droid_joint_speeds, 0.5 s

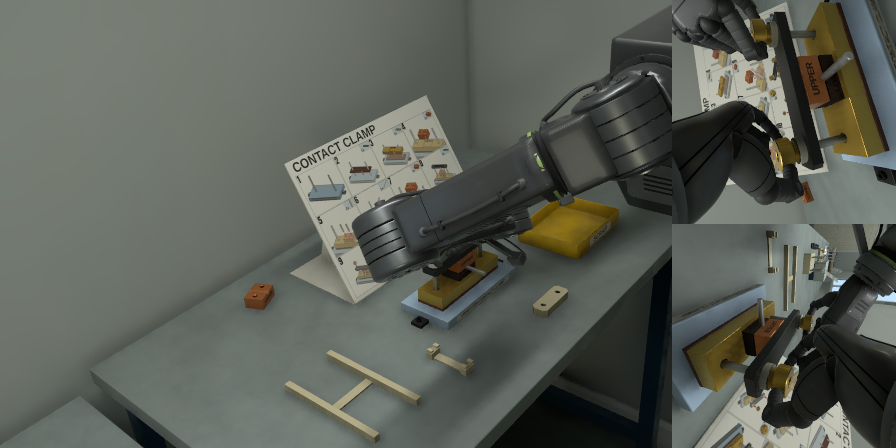R joints 67 48 -112 114 -15 -23 22, 465 -72 118, 74 8 -67, -11 99 0, 16, tips 15 19 91, 14 57 93, 5 38 53, -9 34 48, -18 34 43. L joints 59 31 -106 114 -8 -80 41, 468 70 118, 56 48 -67, -65 76 0, 15, tips 13 -20 91, 14 -58 92, 5 -38 53, -8 -35 48, -18 -35 43. Torso joints 872. Base. Camera -259 972 832, 64 -60 -48, -72 -68 -11

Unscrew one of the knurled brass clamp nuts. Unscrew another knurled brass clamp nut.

[0.01, 0.00, 0.00, 0.00, 0.00, 0.02, -0.01, 0.78, -0.001, -0.046, 0.021, -0.010, 0.049, 0.028, 0.000, 0.000, 0.000, 0.001, -0.001, -0.001, -0.001, 0.000, -0.002, 0.00, 0.00, 0.00, 0.01, 0.00, -0.01, 0.00, 0.78, -0.008, 0.055, 0.029, -0.014, -0.058, 0.035, 0.000, 0.000, 0.000, 0.000, 0.002, 0.000, 0.000, 0.000, 0.000, 0.000, 0.000, 0.000, 0.000]
